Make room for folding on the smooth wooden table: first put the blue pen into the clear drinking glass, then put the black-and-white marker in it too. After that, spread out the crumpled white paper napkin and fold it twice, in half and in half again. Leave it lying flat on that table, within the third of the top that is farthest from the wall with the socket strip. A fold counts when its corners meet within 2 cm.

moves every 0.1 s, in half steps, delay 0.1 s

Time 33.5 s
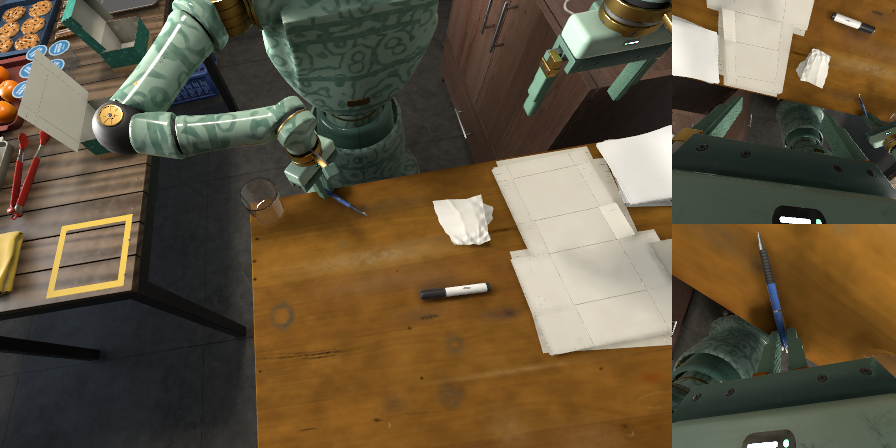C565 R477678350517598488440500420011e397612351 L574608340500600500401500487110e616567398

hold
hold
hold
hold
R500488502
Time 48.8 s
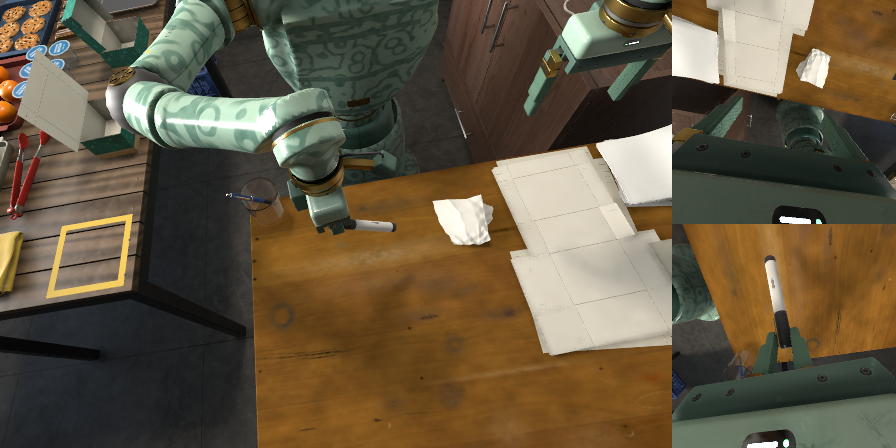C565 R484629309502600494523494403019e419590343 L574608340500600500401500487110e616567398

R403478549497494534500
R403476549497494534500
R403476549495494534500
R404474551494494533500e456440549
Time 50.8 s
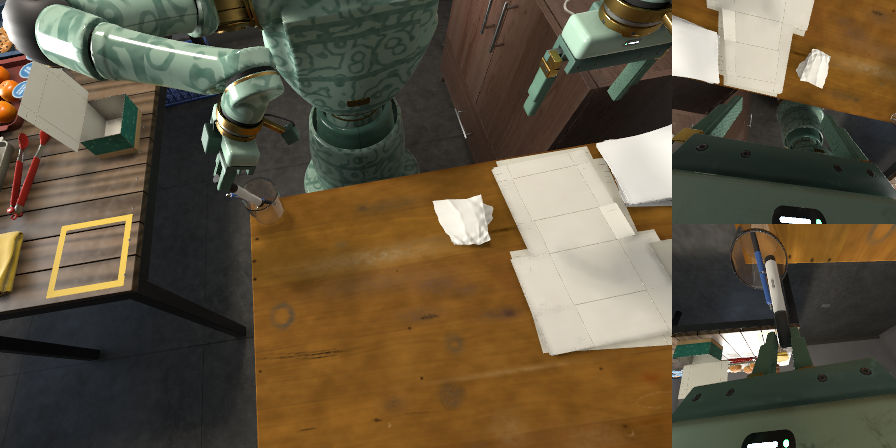C565 R435634332449584481535500406019e394573360 L574608340500600500401500487110e616567398

R508536503
R510532503
R510528505
R508526505e505524488
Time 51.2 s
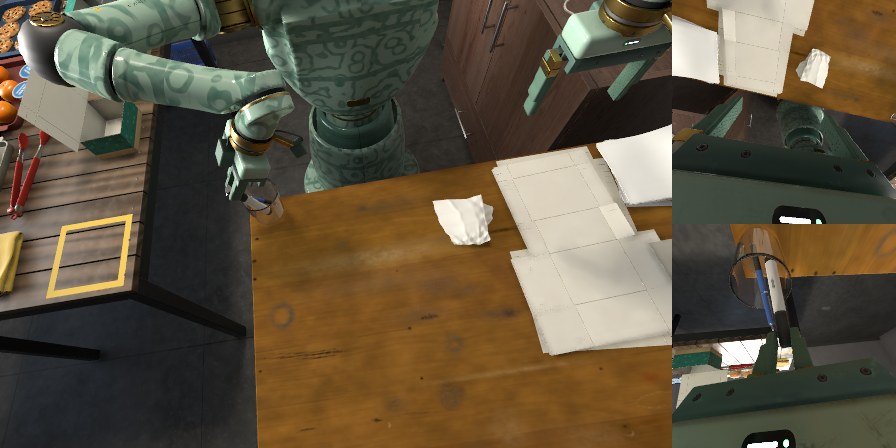C565 R436643333449584480535500406019e396578356 L574608340500600500401500487110e616567398

R506520504e505520490
R502512502
R500504502
R500500502500500500519
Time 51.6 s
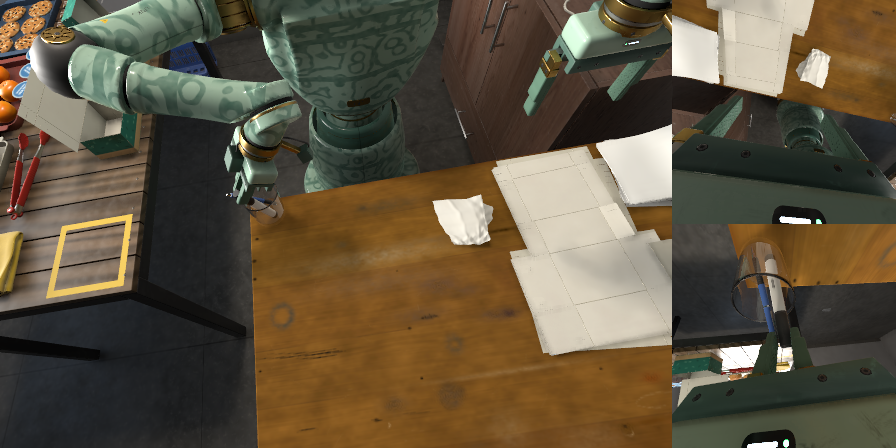C565 R438647333449584480535500407019e397582354 L574608340500600500401500487110e616567398

hold
hold
hold
hold
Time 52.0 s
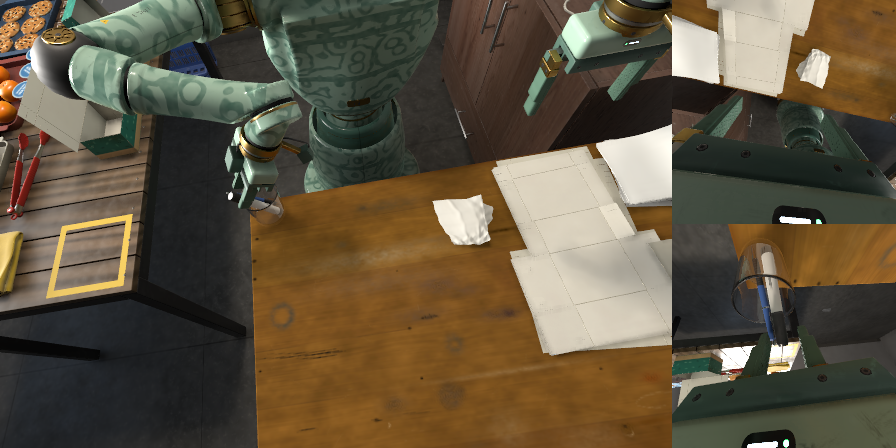C565 R438647334449584480535500407038e397582354 L574608340500600500401500487110e616567398

hold
R502490502 L496510500500500500496
R506480504 L490526497500502500486
R510464505 L481548493500504500500
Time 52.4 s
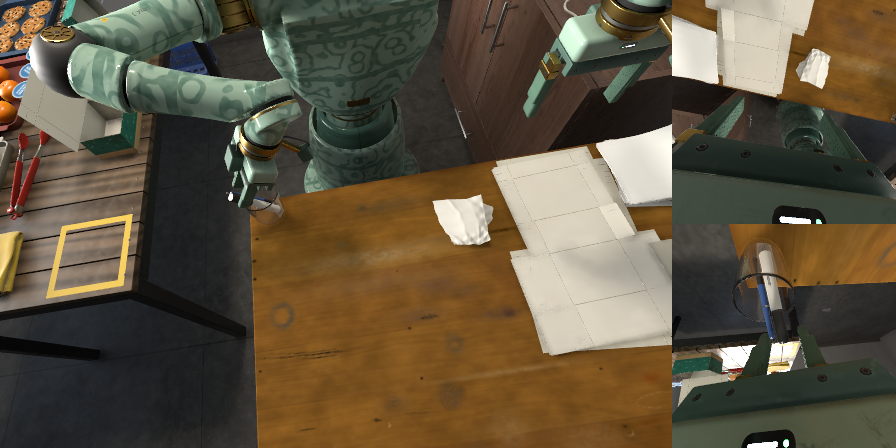C565 R438646334449584480535500407038e397581354 L574609340500600500401500488096e616568398

R514452505500500498506 L473566492500504500486
R516446503501502492500 L465582491500506500500
R514448501505506484512 L461592489500506500487
R510460493508508473500 L461596487500506500500
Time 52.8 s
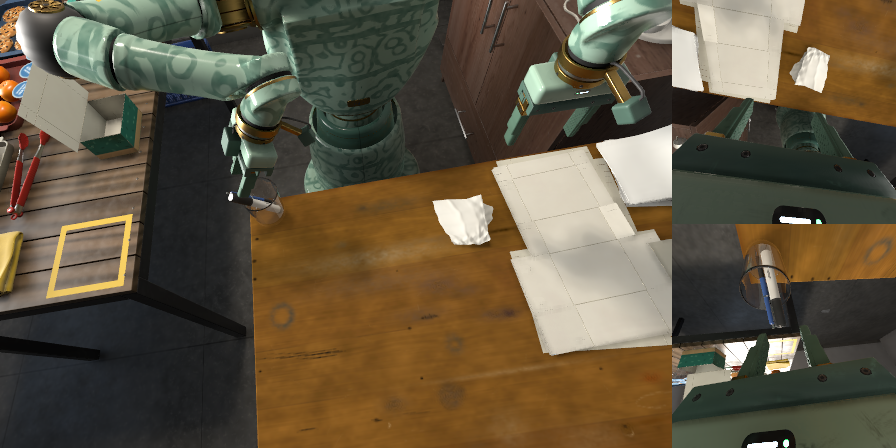C565 R441636334453586481535499406056e398574357 L567625337500600500400500492070e616574392

R507472487509510465515 L461596487498506500487
R503480486509512459500 L461596487498508500500
R503482484511514455515 L463594487498508500492
R503482484513514453500 L469590490
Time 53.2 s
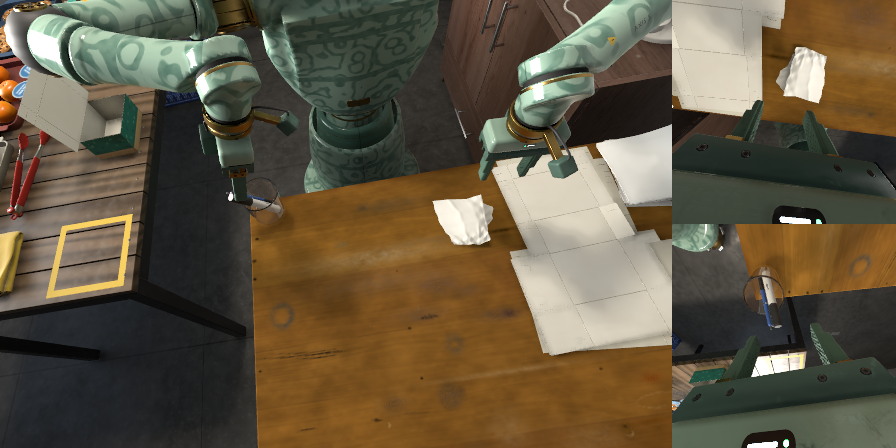C565 R443629332478597491526497404084e389577362 L559647334500600501400500497048e613583383

R505482484511514453510 L477586494500502500500
R505484484509512459500 L488574497500502500500
R503484486507510465504 L496560498
R501488492506508475500 L500540500
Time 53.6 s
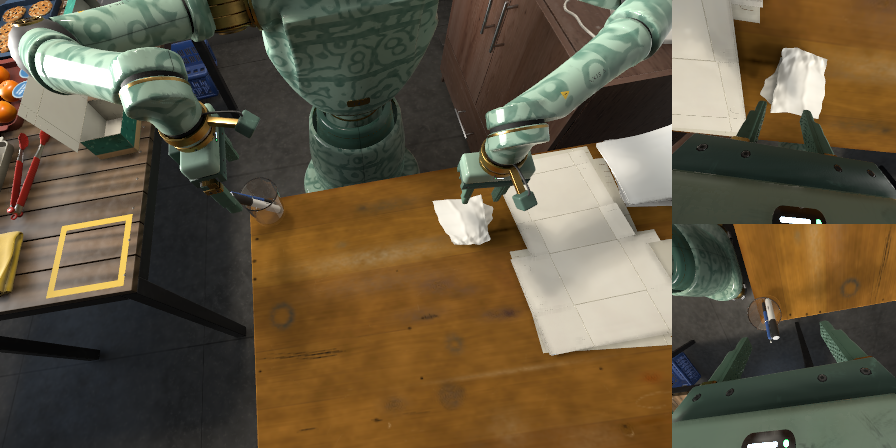C565 R444625327513599501515499401100e379586368 L555666333500600501400500499048e610595376

R502492496503506486500 L500524502
R502496498502502494500 L500510502
R500500500500500498500
hold
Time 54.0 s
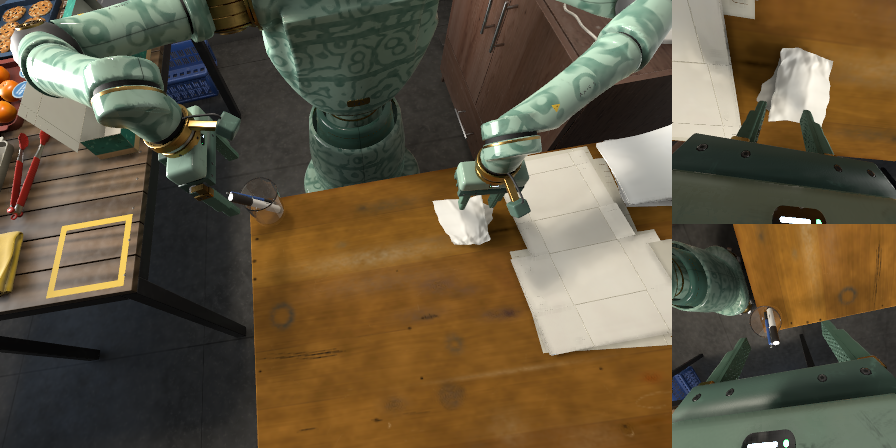C565 R444625326520598503513500401100e378587369 L554670333500600501400500499048e610597376

L500498500
R500498502 L500500500
L500506500
L500512500
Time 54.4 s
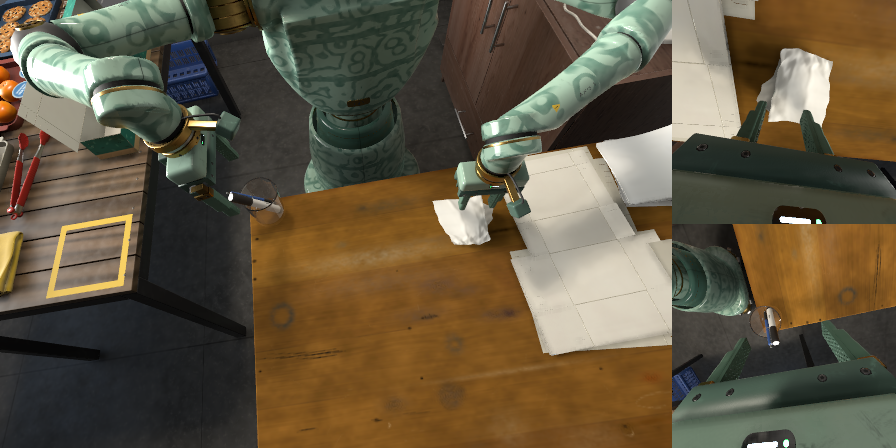C565 R444624327520598502513500401100e378587369 L554670333500600500400500499048e610597376

L498520502500500502500
L498524502
L498522500498500502500
L496518500
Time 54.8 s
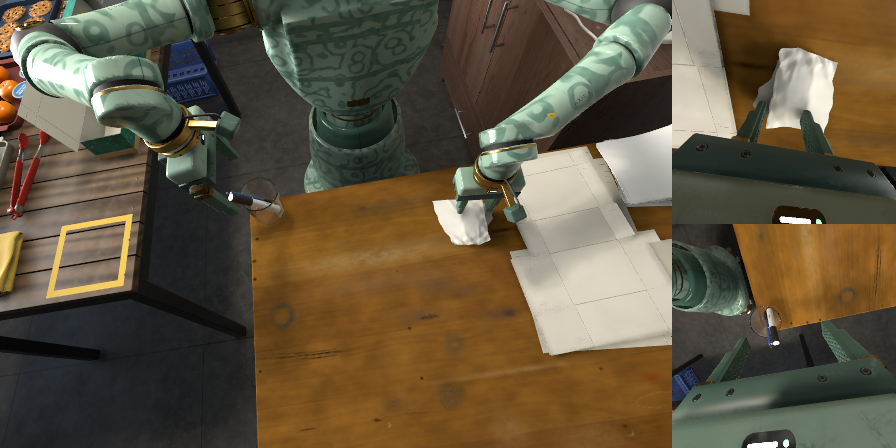C565 R444624327520598502513500401100e378587369 L554675333499600500400499500048e610601376

L496514502
L498508502
L498504500
hold
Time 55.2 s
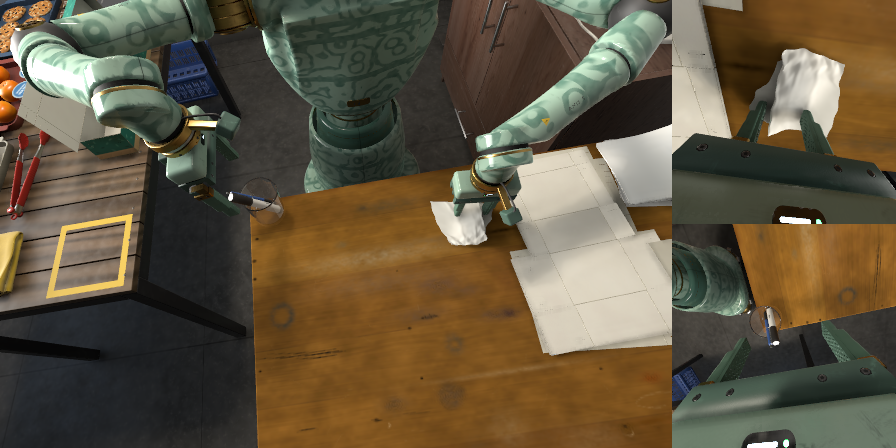C565 R444624327520598502513500401100e378587369 L553677333499600500400499500048e609602376

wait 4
L500498502
hold
hold
hold
L498504502
L498510502
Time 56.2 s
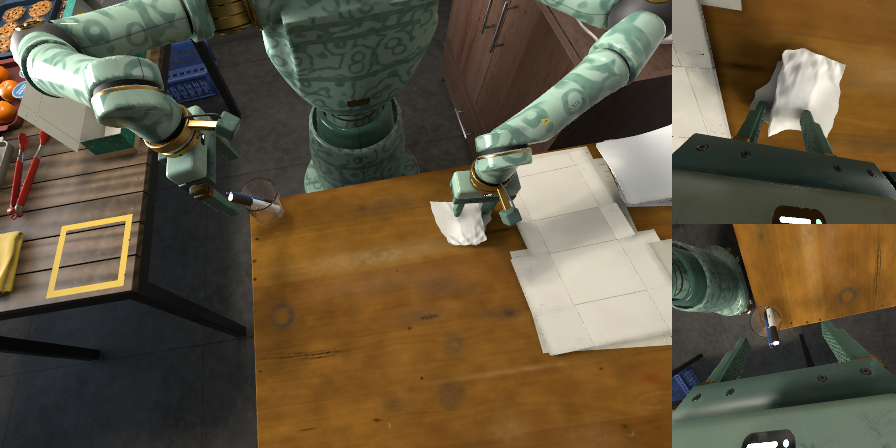C565 R444624327520598502513500401100e378587369 L553678333499600500400499500048e609602375

L498514500
L498516500
L500518502
L500516502
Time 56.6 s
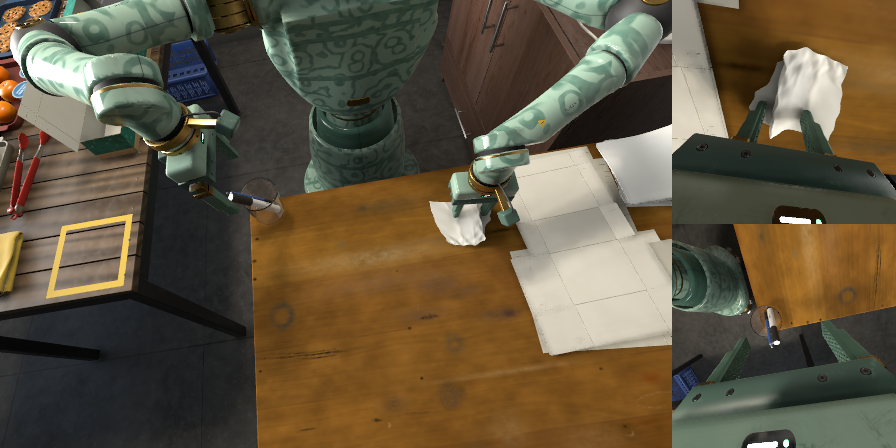C565 R444624327520598502513500401100e378587369 L553679333499600499400499499048e609603375

hold
L500514502
hold
L498514500
L486514499
L472514496
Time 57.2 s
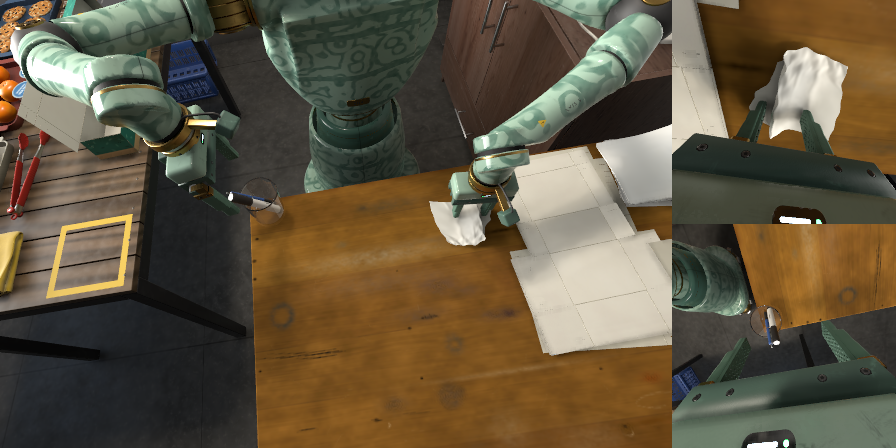C565 R444624327520598502513500401100e378587369 L553679333499600499400499500048e609603375

L455514493
L443514492
L437514491
L435512491
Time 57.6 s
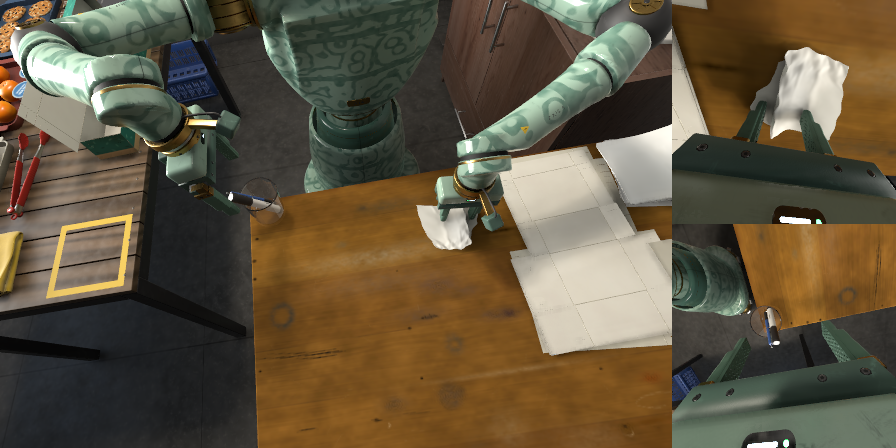C565 R444624327520598502513500401100e378587369 L544679331499600499400499499048e603603370

L437512491
L437512491
L437514491
L435514491
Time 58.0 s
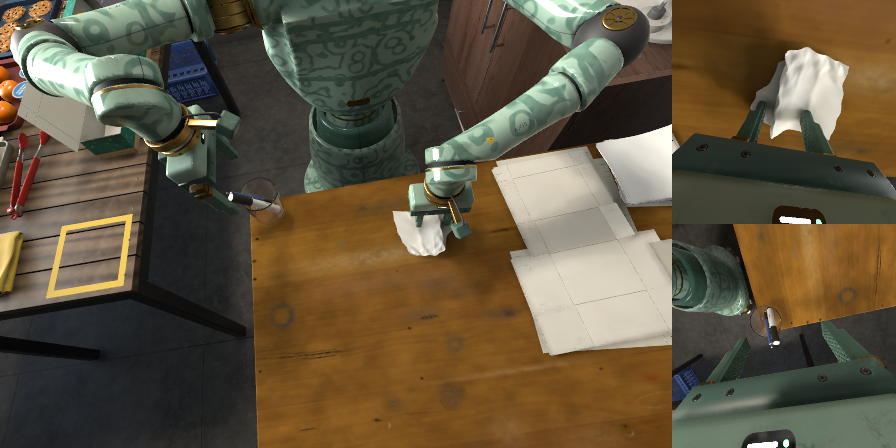C565 R444624327520598502513500401100e378587369 L531679328499600500400499499048e592603363

L435512491
L437512491
L437514491
L439514490
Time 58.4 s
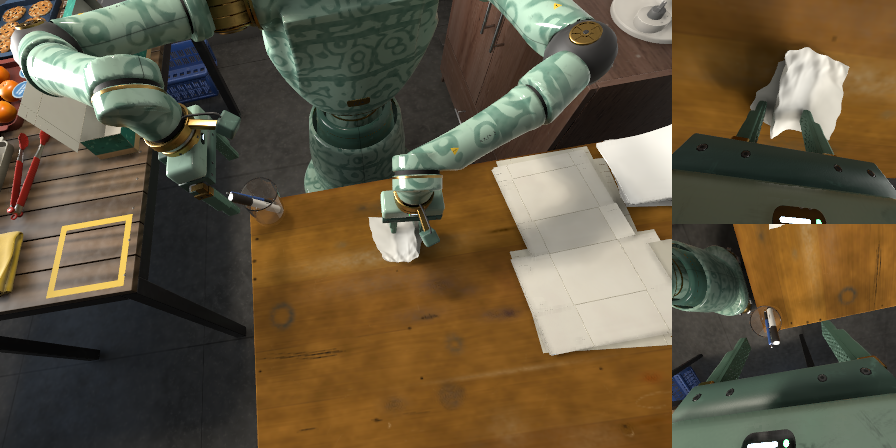C565 R444624327520598502513500401100e378587369 L518679325499600500400499499048e580604358

L449514494
L464514497500500500511
L484514499
L502514500500500500513
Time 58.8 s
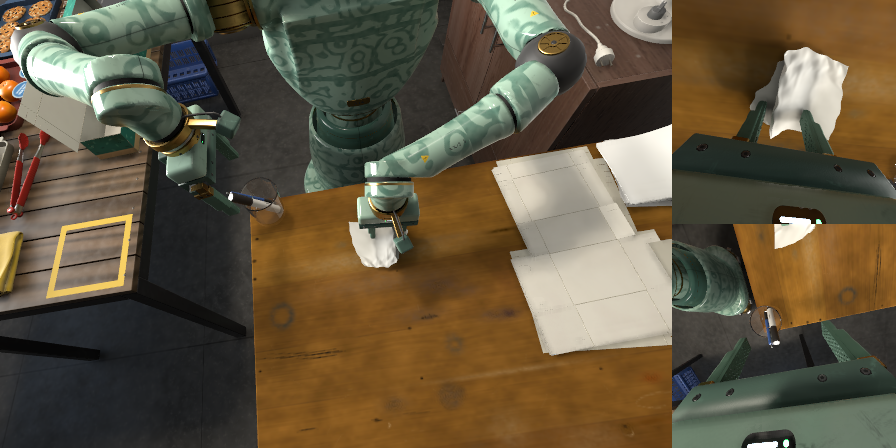C565 R444624327520598502513500401100e378587369 L507679323499600500400499499058e570605356

L510514501
L516512501502500500511
L518514501
R500500500 L516514503500500500512
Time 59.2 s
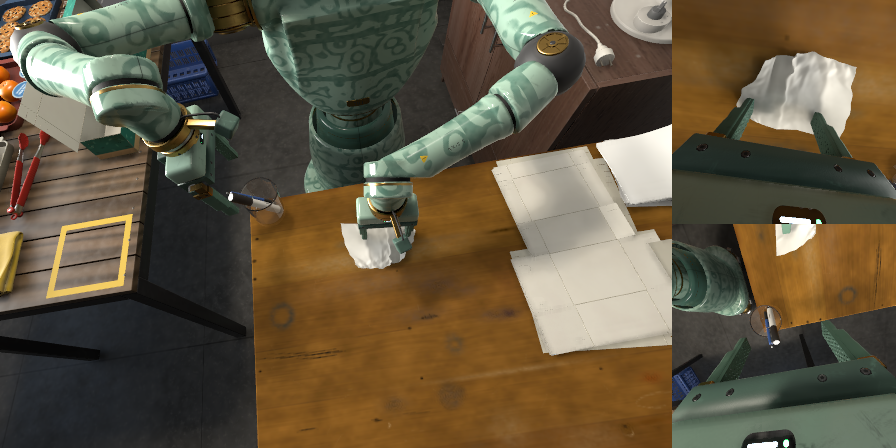C565 R444624327520598502513500401100e378587369 L508679323499600500400499499081e571605356

L516514503
L516514503502500500512
L518516501
L516514501
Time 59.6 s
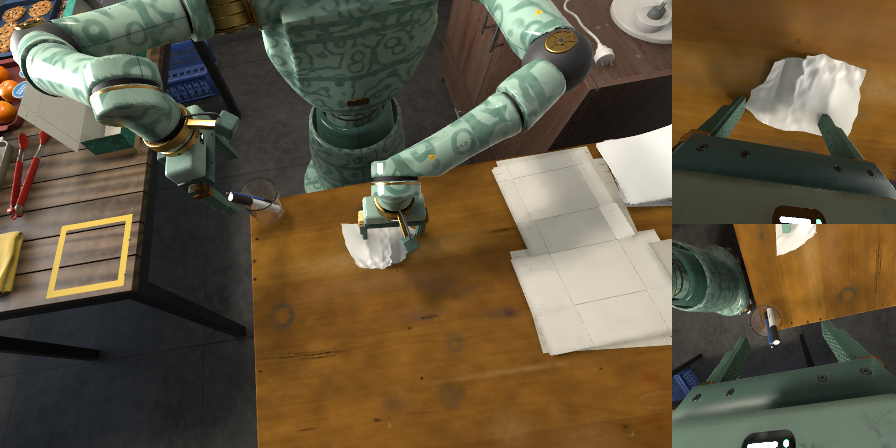C565 R444624327520598502513500401100e378587369 L511679323498600500400498499104e574605357

R502500498
L510514501
hold
hold
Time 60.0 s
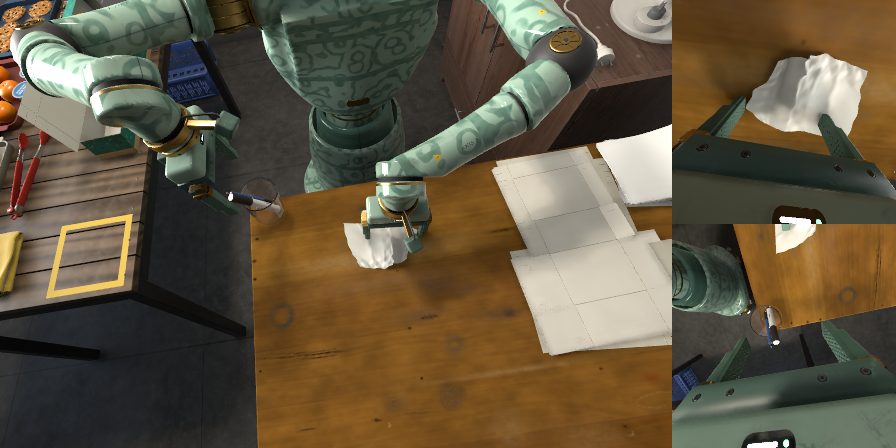C565 R444624327520598502513500401100e378587369 L512679323498600500400498499102e575605357

L508508501
L508502501
L504492500500502498500
R500498502 L496480496500502498506
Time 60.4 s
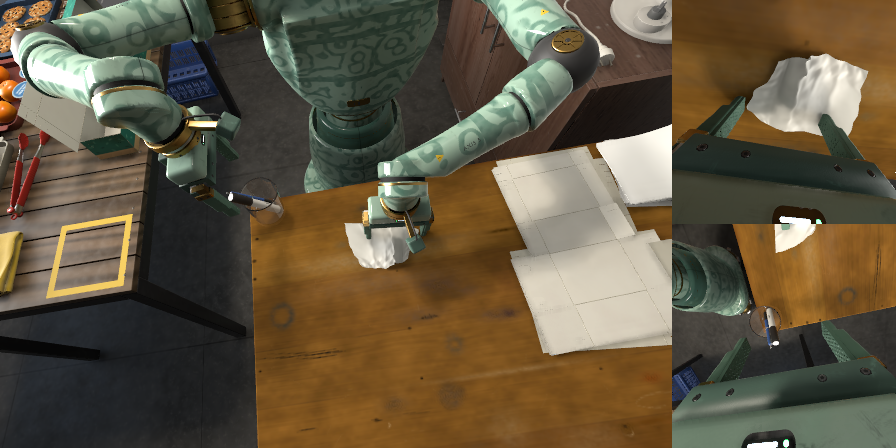C565 R444625326520598502513500401100e378587369 L513679323498600500400498499104e575605357

L485474491502504498500
L479476486502506498500
L475482484500508498500
L475486482500508498500
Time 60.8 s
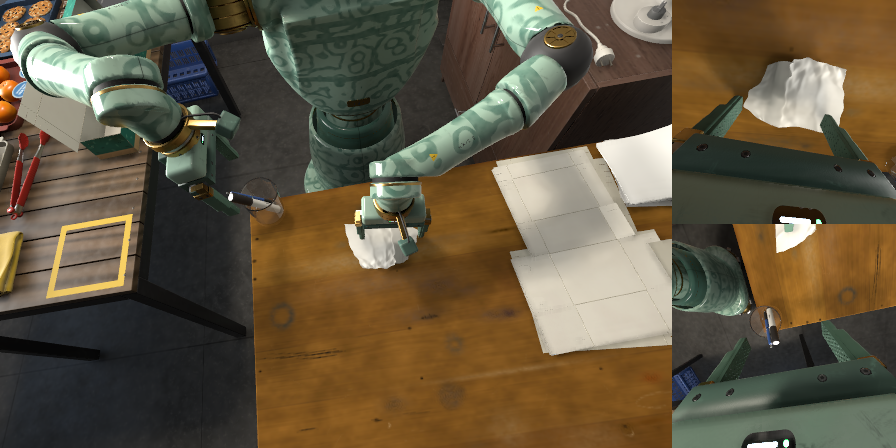C565 R444624327520598502513500401100e378587369 L510674320500600501400500503110e572602356

L481490485
L487494493500502498500
L494498498498502500500
hold
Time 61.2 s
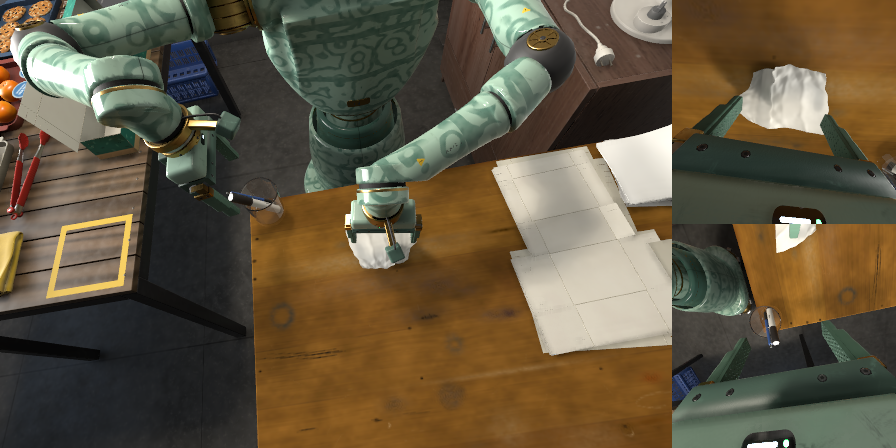C565 R444624327520598502513500401100e378587369 L506672318501600500400501507110e565602355

L502500500500500500500
hold
hold
L498500502
L496512500500498500500
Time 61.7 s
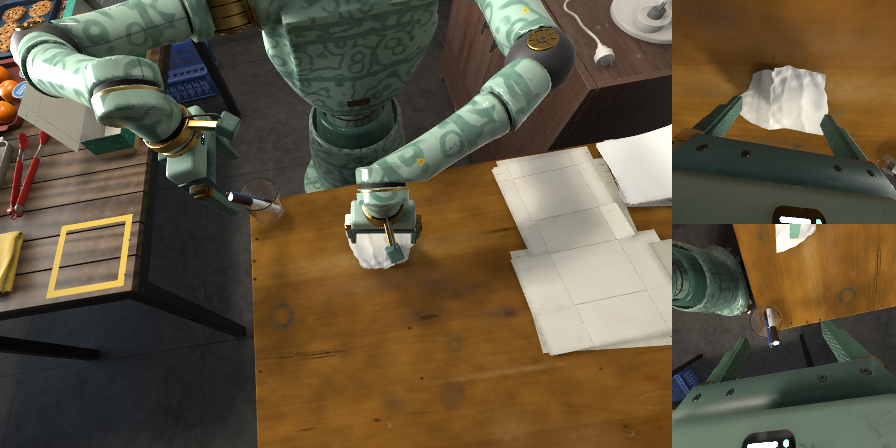C565 R444624327520598502513500401100e378587369 L506672317501600500400501507110e565602355

L494524498500496502500
L496528500498496502500
L500528502
L500524502
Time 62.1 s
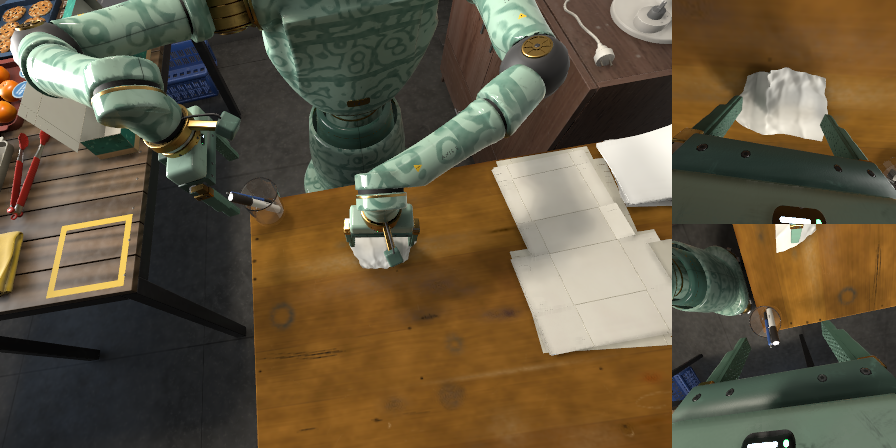C565 R444625326520598502513500401100e378587369 L505676317500600500400500505110e565605355

L500520500
L502520502502500498497
L502516502
L502514502502500498490
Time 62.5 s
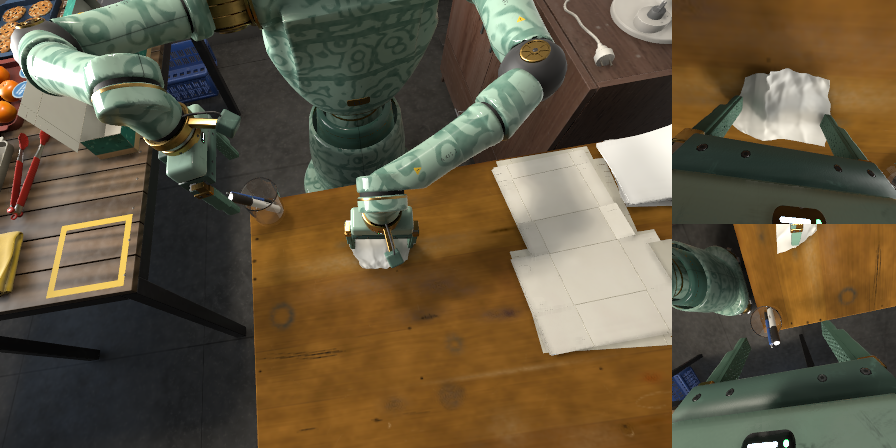C565 R444624327520598502513500401100e378587369 L505679317499600500400499505107e564607355

hold
L504512502500500498509
L504510502500500498496
L502510502
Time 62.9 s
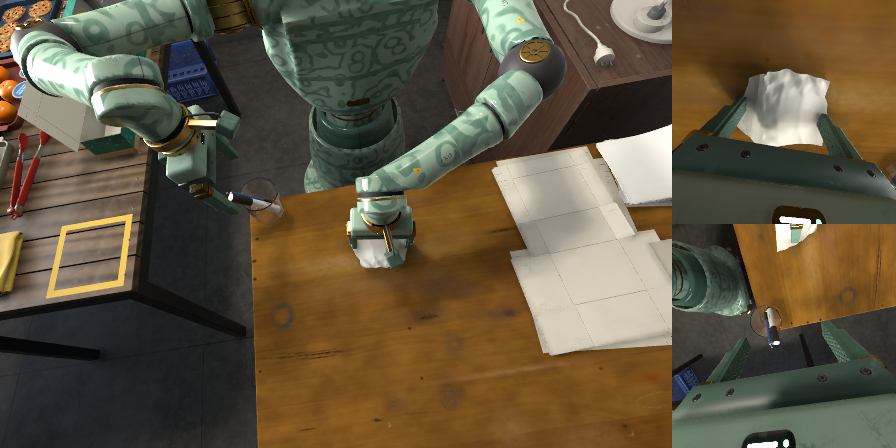C565 R444624327520598502513500401100e378587369 L505679317499600500400499504107e565607355

hold
L502510502502500498497
hold
L502512502
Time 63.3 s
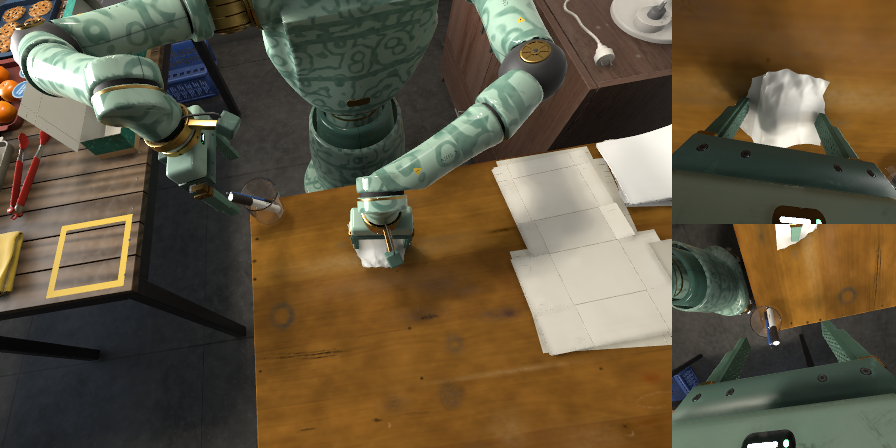C565 R444624327520598502513500401100e378587369 L505679317499600500400499504092e565607355

L502512502500500498490
L502510502500500498490
L502510502500500498496
L502512502
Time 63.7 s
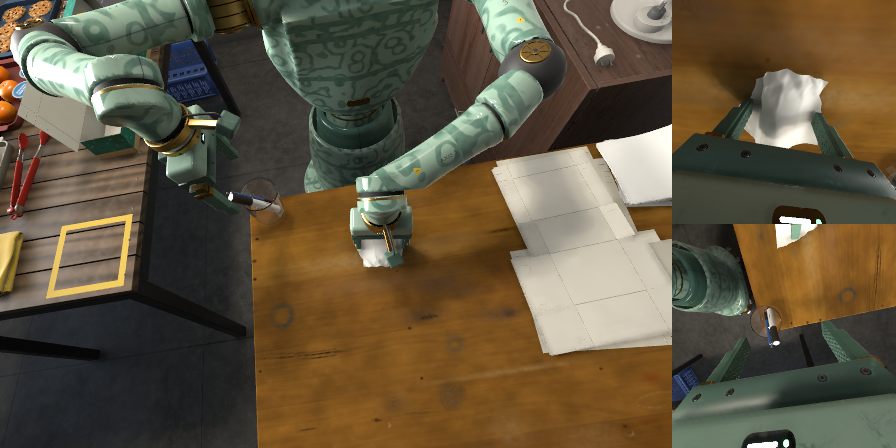C565 R444624327520598502513500401100e378587369 L505679317499600500400499504083e565607355

L504512502502500498497
hold
L502510502502500498490
R500500500 L502510502500500498490
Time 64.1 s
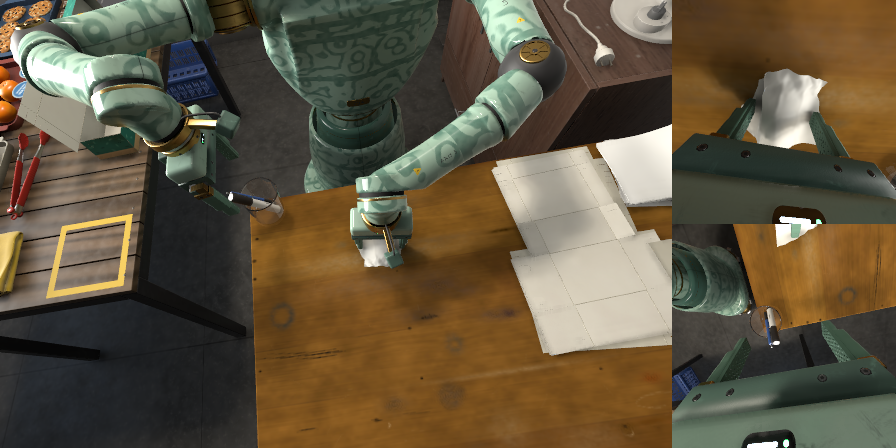C565 R444624327520598502513500401100e378587369 L505679317499600500400499504067e564607355

L502512502500500498496
hold
L504510502502500498497
hold
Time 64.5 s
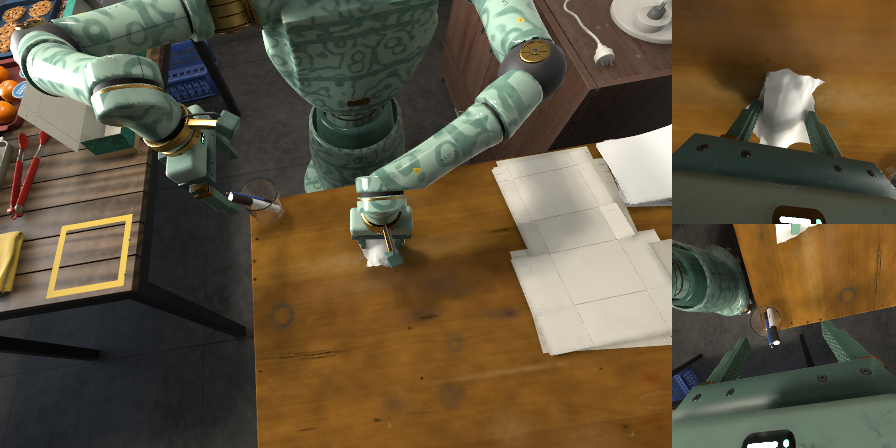C565 R444624327520598502513500401100e378587369 L505679317499600500400499504063e565607355

L502512502500500498490
L502512502500500498490
L504510502502502498496
hold
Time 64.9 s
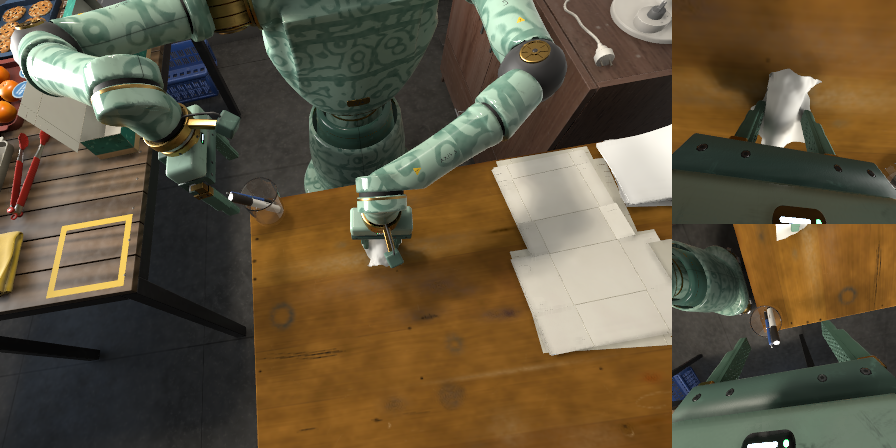C565 R444624327520598502513500401100e378587369 L505679317499600500400499504051e565607355

L502512502500500498497
hold
L504512502502500498490
L504510502502500498490
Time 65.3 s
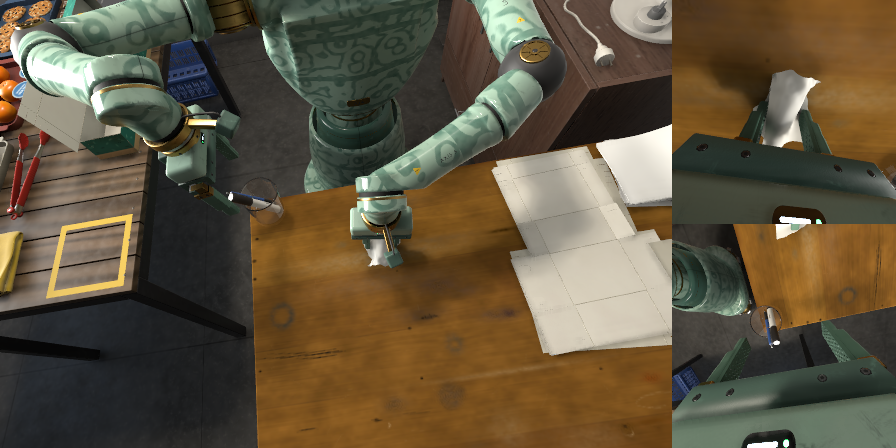C565 R444624327520598502513500401100e378587369 L505679317499600499400499504044e565607355

L502510502500500498496
L502512502
L504512502502500498497
hold
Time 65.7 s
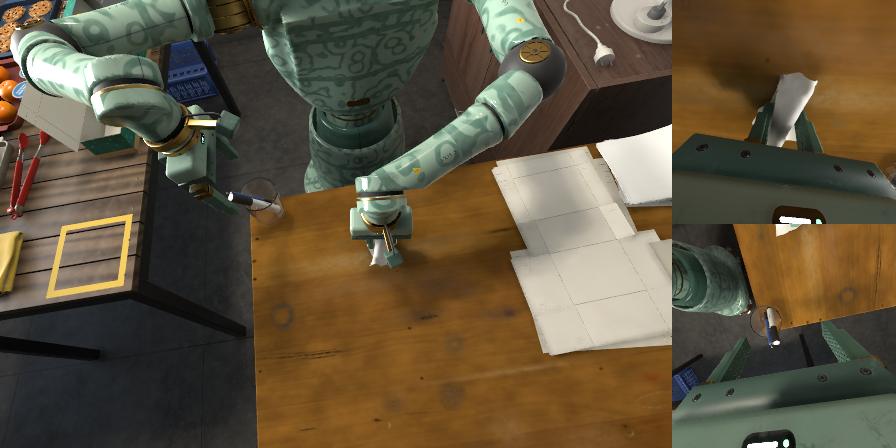C565 R444624327520598502513500401100e378587369 L505679317499600500400499504029e564607355

L504512502500500498490
L504510502500500498490
L504510502502500498497
L502512502
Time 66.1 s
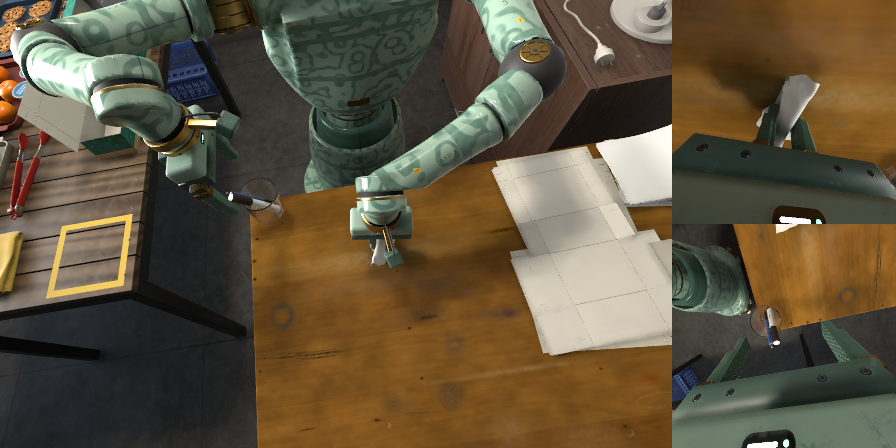C565 R444624327520598502513500401100e378587369 L505679317499600500400499504019e565607355

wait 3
L504510502
hold
hold
L502506502500500498504
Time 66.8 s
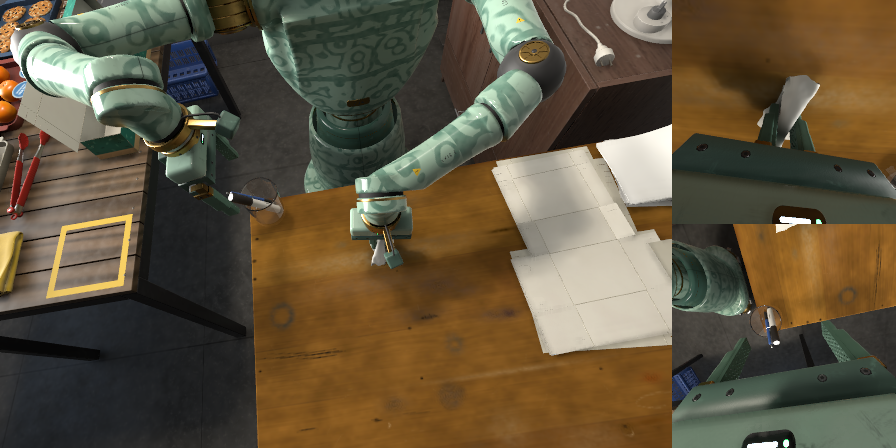C565 R444624327520598502513500401100e378587369 L505679317499600500400499504016e564607355

L502500502500500498523
L502492502
L500484502500502500531
L500480502
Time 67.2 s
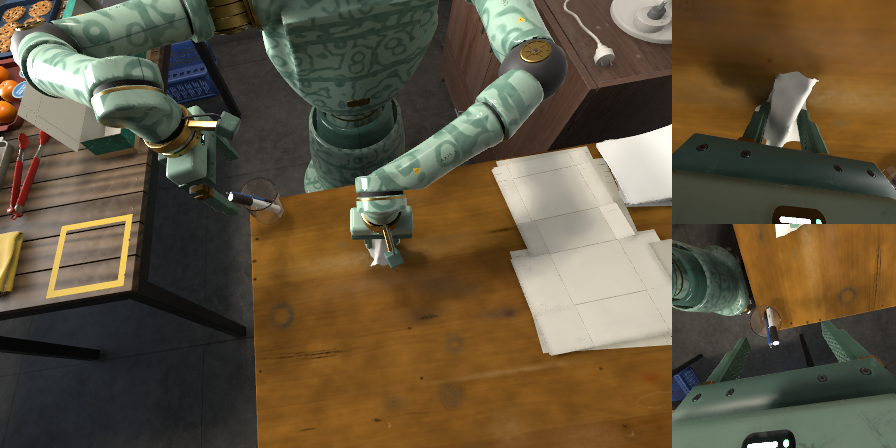C565 R444624327520598502513500401100e378587369 L505677317500600500400500505069e565605355

L502482502500500500527
L502488500
L502492500500500500512
hold
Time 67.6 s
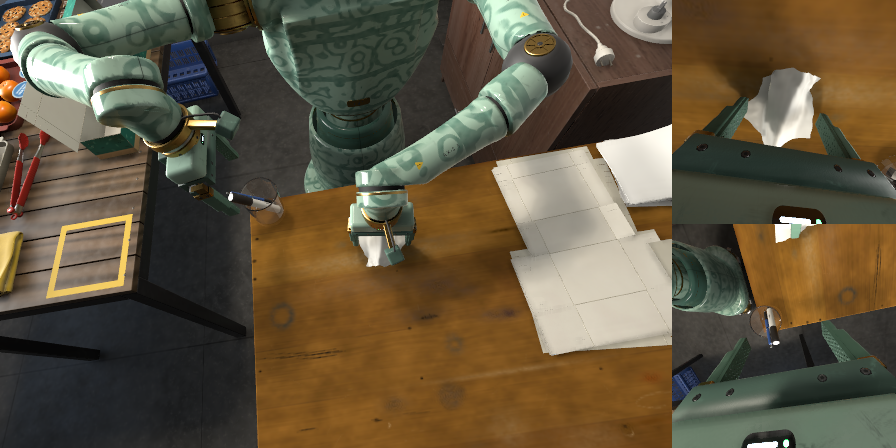C565 R444624327520598502513500401100e378587369 L505675317500600500400500505108e565604355

hold
hold
L502504500
L504510500
L504514500502498500500
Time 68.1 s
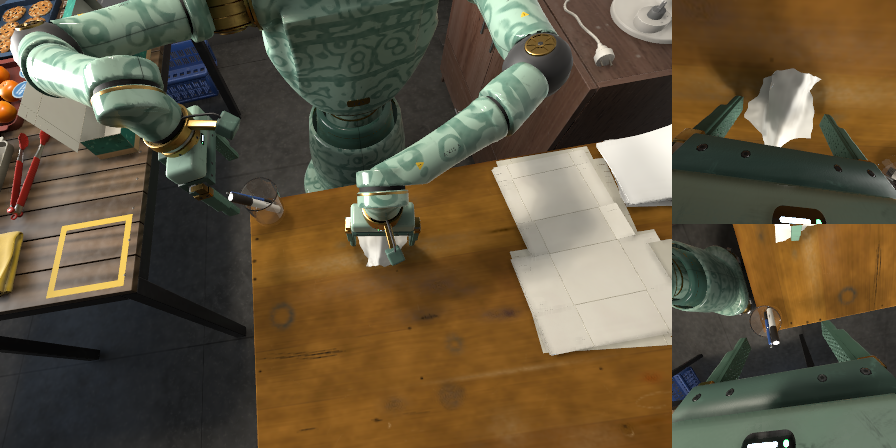C565 R444624327520598502513500401100e378587369 L505675317500600500400500505108e565604355

L502516500
L500514502
L500510502
hold
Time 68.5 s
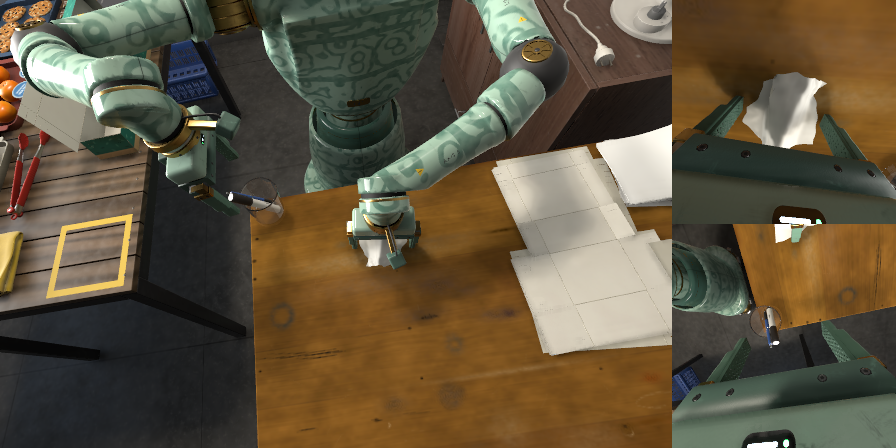C565 R444624327520598502513500401100e378587369 L506678317500600501400500504108e565606355

hold
L500500502500500500482
hold
L500498500
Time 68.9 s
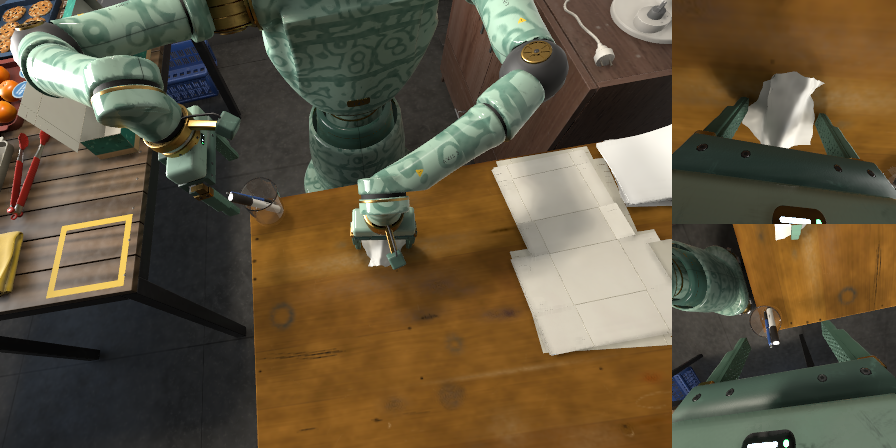C565 R444624327520598502513500401100e378587369 L506679317500600501400500504090e565607355

L500498500
hold
L500498502498500500490
L500498502500500500490
L500498500500500500490
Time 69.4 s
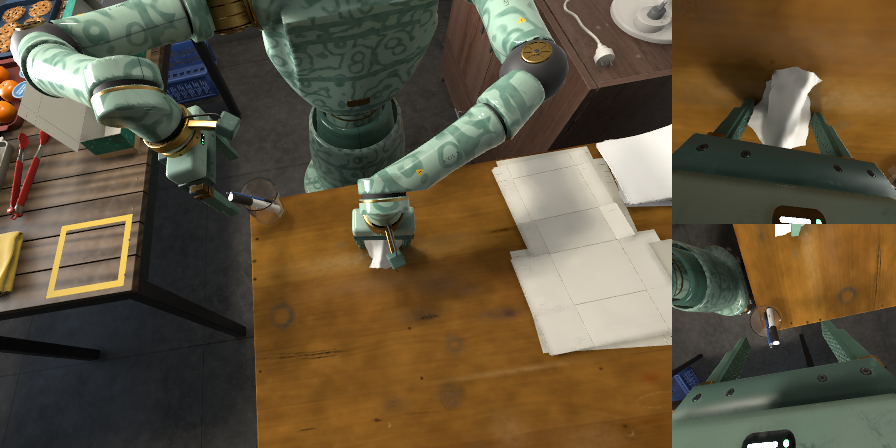C565 R444625327520598502513500401100e378587369 L506678317500600500400500504080e565606355

L500500500
hold
hold
hold
